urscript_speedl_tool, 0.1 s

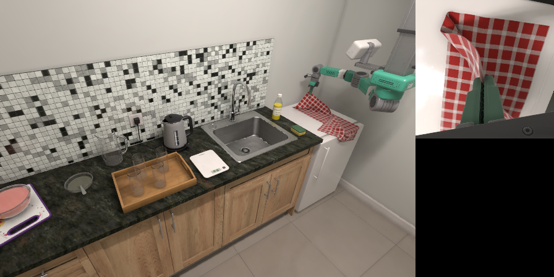R 925 826 1925, -2 100 5, 61 -2 79, 2. Base. Camera 1837, 0 57 82, 100 1 0

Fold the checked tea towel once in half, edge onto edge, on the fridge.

speedl(in_tool([0.021, 0.146, 0.128, -0.02, 0.29, 0.58]), a=5)
rq_move(255)
set_base([0.000, 0.000, 0.00])
